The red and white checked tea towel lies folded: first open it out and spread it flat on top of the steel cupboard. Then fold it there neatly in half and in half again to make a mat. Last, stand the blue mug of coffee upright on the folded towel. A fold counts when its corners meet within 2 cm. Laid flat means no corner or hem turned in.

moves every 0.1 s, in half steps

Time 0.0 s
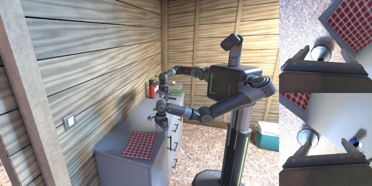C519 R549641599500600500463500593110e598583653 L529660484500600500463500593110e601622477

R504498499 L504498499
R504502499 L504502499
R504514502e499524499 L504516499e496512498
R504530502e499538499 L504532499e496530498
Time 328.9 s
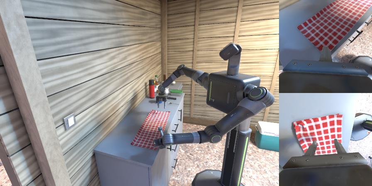C519 R548684639499600491592498461059e609585657 L522691500469568567594511533000e612653468

R436484391497498506500 L540436434497502494500
R434486385 L552442421497502494500
R437488382497498503500 L565452414497502494500
R442490380497498503500 L574464415497502497500
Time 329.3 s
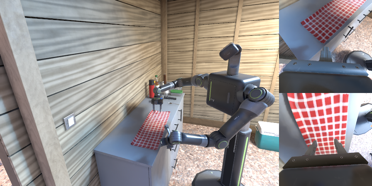C519 R535682617497599489592499462059e604617652 L531681485472570565594508532000e618658460

R450494378497498503500 L579472415497500500500
R454496377496498504500 L579474415496500501500
R457500375496498504500 L581474413491500502500
R460502375496498504500 L582476415487498504500
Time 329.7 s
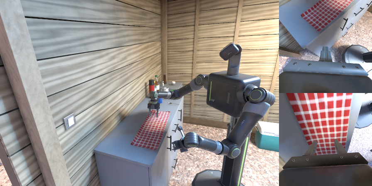C519 R523681586495599485593500463059e590642631 L551674464470574560594512533000e630665448

R461502373 L581476416484496506500
R461502373497498503500 L576476418480494507500
R461502373496498504500 L570480426477494507500
R462504375494498503500 L563482435475494509500
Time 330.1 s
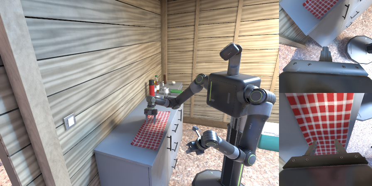C519 R514682561493598483593500464059e579655602 L565670449463580548591521535000e644668435

R461506376494498503500 L551484449480494507500
R461510376494500503500 L537488461483496505500
R464518376496500501500 L521494478
R465524384496498501500
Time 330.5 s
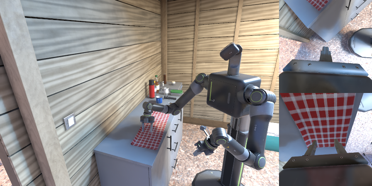C519 R506685533493597479594499465059e572656575 L573667440459583537589529534000e652668428

R470526401 L501500501500500500500
R476524419497500503500
R483522437
R490518456497500503500
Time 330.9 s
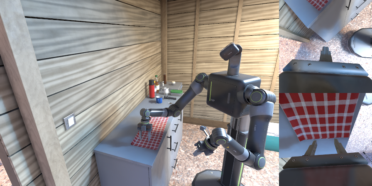C519 R499691512493597477594499466059e568651558 L573667440459583537589529534000e652668428

R495510480
L501498501
R500498503
hold
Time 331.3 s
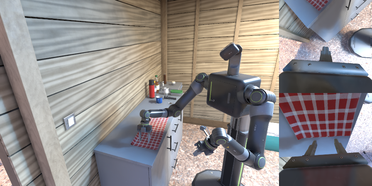C519 R499692510492597476594499466059e568650556 L573667440459583537589529534000e652668428

hold
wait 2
R501500504
hold
hold
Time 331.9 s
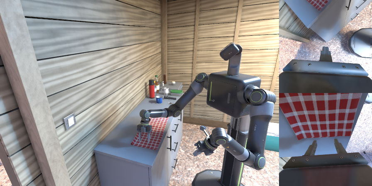C519 R499692511492597476594499466059e568650556 L573667440459583537589529534000e652668428

R503502503
R505520506500502500500
R508540506500504500500
R507542505499504501500
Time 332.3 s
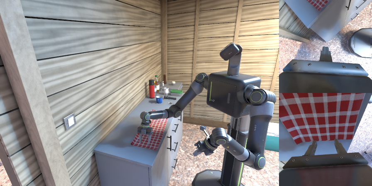C519 R499698511492597476593499465059e569652557 L573667440459583537589529534000e652668428

R504534504
R504528502
R503522500
R503510500
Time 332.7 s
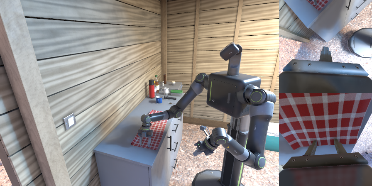C519 R499703511491597476593500464059e571653557 L573667440459583537589529534000e652668428

hold
R503506503
hold
R504506502500502497490
R504506502500502497490
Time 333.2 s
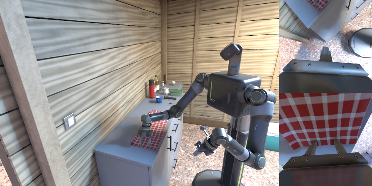C519 R499703511491597476593500464059e571653557 L573667440459583537589529535000e652668428

R503506503500500500490
hold
hold
R504504502500500497490
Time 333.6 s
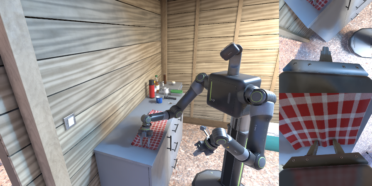C519 R499703511491597476593500464050e571653557 L573667440459583537589529534000e652668428

R504506502500500497490
R504506502500500500490
hold
R506504503500500497490
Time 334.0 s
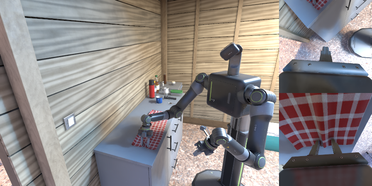C519 R499703511491597476593500464033e571653557 L573667440459583537589529534000e651668428

R504506502500500497490
R504506502500500500490
R504504502500500500490
R504506502499500499490
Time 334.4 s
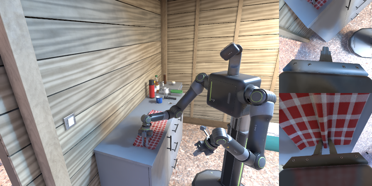C519 R499703511491597476593500464015e571653557 L573667440459583537589529534000e651668428

R504506502499500499490
R504506502501500499493
R504506502501500499493
R506504503499500499494
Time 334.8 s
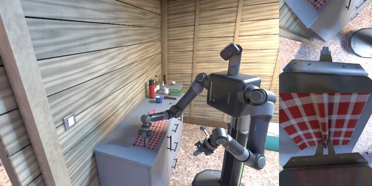C519 R499703512491597476593500464013e570653557 L573667440459583537589529534000e651668428

R506504503499500499494
R504506502501500499494
hold
hold
hold
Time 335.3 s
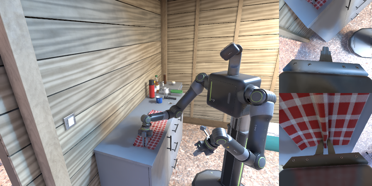C519 R499703512491597476593500464013e570653557 L573667440459583537589529534000e652668428

R504496502
R506488503
R505476506
R505468512
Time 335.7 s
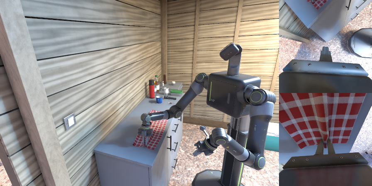C519 R500700512492597476593499464013e571653557 L573667440459583537589529534000e652668428

R508464517497500500500
R510462526
R513460532497500500500
R511462530
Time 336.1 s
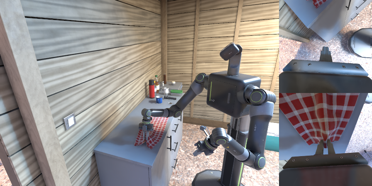C519 R502692518491596474593499464013e571655563 L573667440459583537589529534000e652668428

R507476520
hold
R503498500
hold
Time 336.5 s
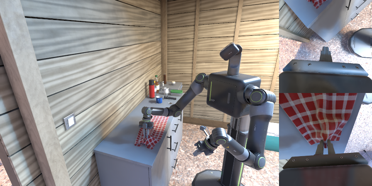C519 R502690519492596474593498464013e571655565 L573667440459583537589529534000e652668428

hold
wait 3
R497514484
R490530468
R490534468501500501500
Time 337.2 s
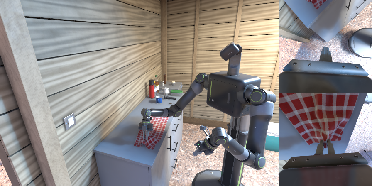C519 R501692517492596474593498464013e570654562 L573667440459583537589529534000e652668428

R493532474
R495528483501500501500
R499522490
R502512496
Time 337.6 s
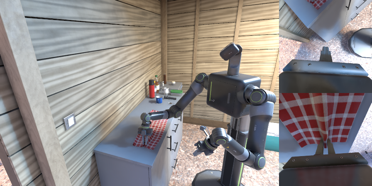C519 R499700512492597476593499464013e570653557 L573667440459583537589529534000e652668428

hold
hold
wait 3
R501496499
hold
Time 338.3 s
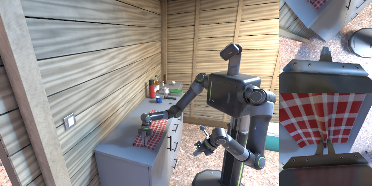C519 R499701511491597475593499464013e570653557 L573667440459583537589529534000e652668428

hold
hold
hold
R503498503500500500539
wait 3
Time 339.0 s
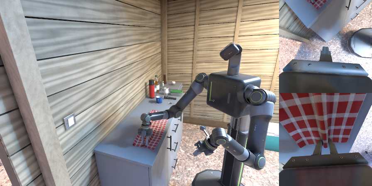C519 R499701511491597476593499464023e570653557 L573667440459583537589529534000e652668428

hold
hold
hold
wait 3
R493502504500500500493
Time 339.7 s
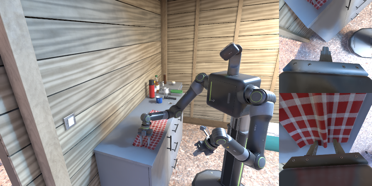C519 R499701511491597476593499464052e570653557 L573667440459583537589529534000e652668428

R485506508
R488512508501500501500
R496516504
hold
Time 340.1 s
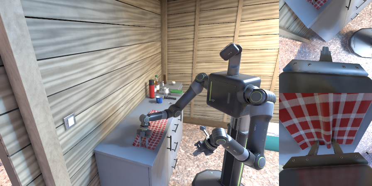C519 R497703512491597476593500464045e568651557 L573667440459583537589529534000e652668428

R504504502 L503498500
R504504502
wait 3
R504504502500500500490
R504504502500500500490
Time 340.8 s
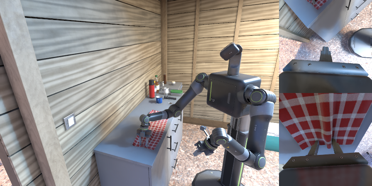C519 R496703512490597476593501464045e568651557 L573667440459583537589529534000e652668428

R504504502499500499490
hold
R504504502500500500490
R506504500500500500490
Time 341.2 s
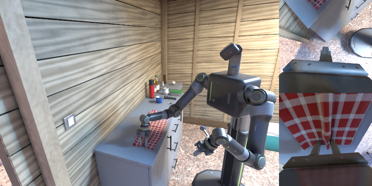C519 R496703512490597476593501464027e568651557 L573667440459583537589529534000e652668428

R506504500499500499490
R504504502499500499490
R504504502501502499490
R504504502501502499492
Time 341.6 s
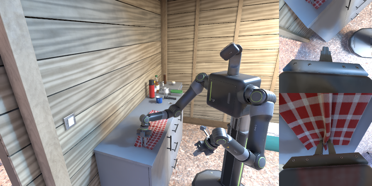C519 R496703512490597476593500464015e569651557 L573667440459583537589529534000e652668428

R504504502499500499492
hold
R503504503500500500500
hold
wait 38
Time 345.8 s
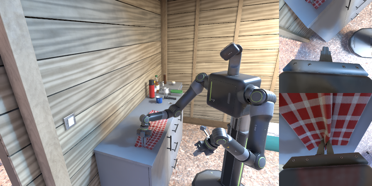C519 R497703512491597476593500464007e568651557 L573667440459583537589529534000e652668428

R503492503
R504480504
R505470509
R509462513
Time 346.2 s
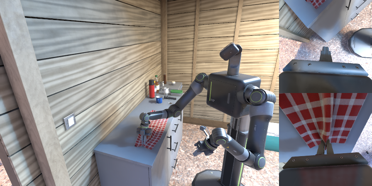C519 R497699513491597476593500464007e569652558 L573667440459583537589529534000e652668428

R514458522
R517456531497500500500
R517456533
R514460530
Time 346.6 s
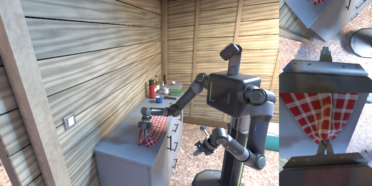C519 R500689520490596475593500464007e570654564 L573667440459583537589529534000e652668428

R509474519
R505490506
hold
hold
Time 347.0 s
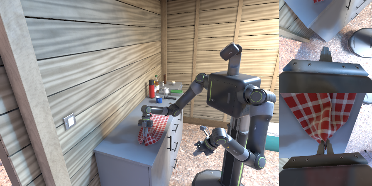C519 R501687521491596475593499464007e570654566 L573667440459583537589529534000e652668428

hold
R507474520494500503500
R515450540488500505500
R520436555488500505500
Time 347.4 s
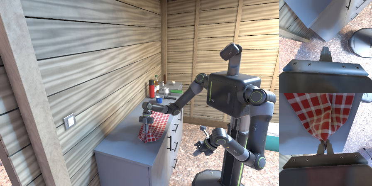C519 R502682525489595471593500463007e571655572 L573667440459583537589529534000e652668428

R520430560490498504500
R521428565490498501500
R522432566490500498500
R523434568490500498500
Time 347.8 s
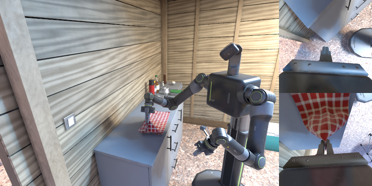C519 R507665541487592463593498464007e570651591 L573667440459583537589529534000e652668428

R526436574493498498500
R529440577494498497500
R530444578
R530452581
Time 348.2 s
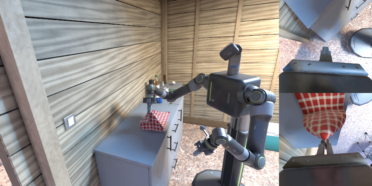C519 R513652558489591460594496465007e571641613 L573667440459583537589529534000e652668428

R530458584497500500500
R532466587
R534472588
R534484591499498499500
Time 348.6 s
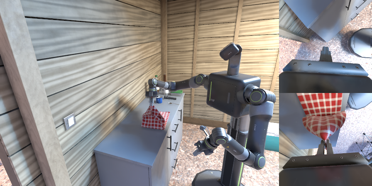C519 R519646578489590459594496465007e581623637 L573667440459583537589529534000e652668428

R534494591496498498500
R535502590493498498500
R537508588492498497500
R535518587490498495500
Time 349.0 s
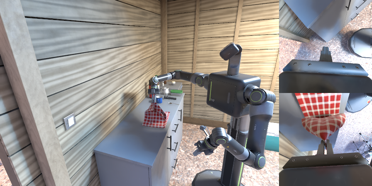C519 R527648598492588454594492467006e597595653 L573667440459583537589529534000e652668428

R533524584489498497500
R531532582489498497500
R533538581489498497500
R534546577492498500500
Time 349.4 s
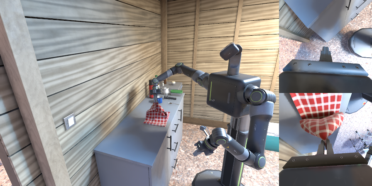C519 R531655614494584447594487469006e601578654 L573667440459583537589529535000e652668428

R533552572494498503500
R532558568494500505500
R529562562494502508500
R527566557492504512500
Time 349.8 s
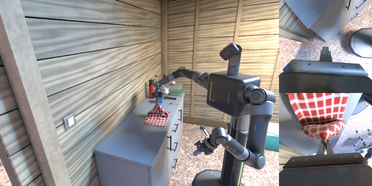C519 R538670632489580441595490469006e608590657 L573667440459583536589529534000e651668428

R523568552489504515500
R519562545489504515500
R517554536491504514500
R513544526491502511500
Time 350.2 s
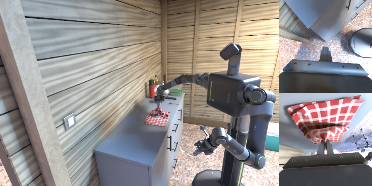C519 R541684642479573435594498467006e615608658 L573667440459583537589529534000e652668427

R512534519491502508500
R507518510
hold
R503496500501500501500
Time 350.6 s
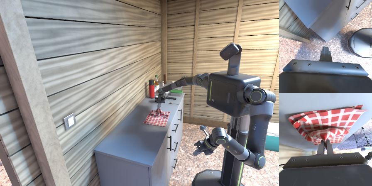C519 R542688644477571433594499466006e616616656 L573667440459583536589529534000e652668427

R504496499
hold
hold
hold
R495480483500500497500
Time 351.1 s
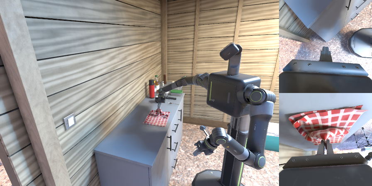C519 R542688644476571433594500466006e616615656 L573667440459583536589529534000e652668428

R490462466502498496500
R487450453502498496500
R484442444500498494500
R483436437500498494500
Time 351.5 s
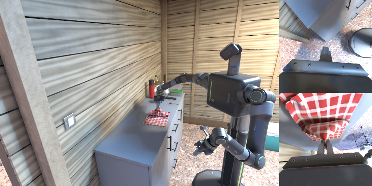C519 R539678634480572434595496468006e614605658 L573667440459583537589529534000e652668427

R482436435500498494500
R481438434
R481438431500500497500
R481440428
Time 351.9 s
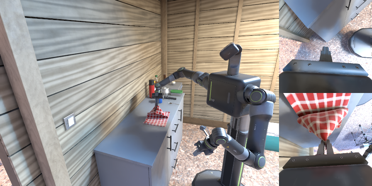C519 R534665619483573434595493468006e608590657 L573667440459583536589529534000e652668428

R481442428
R480444427
R480446427
R478448425
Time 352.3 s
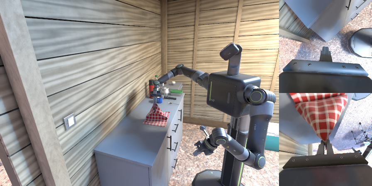C519 R529654605484573434595493468006e603583655 L573667440459583536589529534000e652668428

R478450425
R481456428
R481460434
R484466444
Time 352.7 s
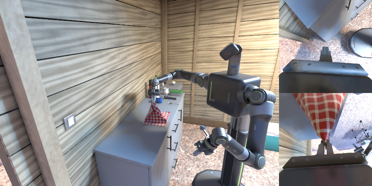C519 R523643587483573434595493468006e598596654 L573667440459584536589529534000e651668428

R488472454
R492478464
R497486476
R503502494
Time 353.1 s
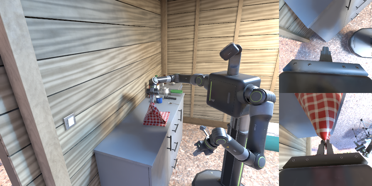C519 R520639579483573434595493468006e593605650 L573667440459583536589529534000e652668428

R509518513501500501500
R514530528503500500500
R515536535504500502500
R518538541504500502500
